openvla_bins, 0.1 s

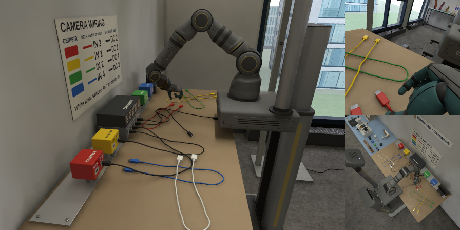R 16 -92 1257, 0 59 81, 100 1 0, 20, tips 13 17 105, 13 61 105, 6 37 62. Base. Camera 495, 1 -91 -41

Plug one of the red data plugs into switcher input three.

131 129 132 128 140 134 63 128 128 128 128 128 128 128 128 128 128 128 128
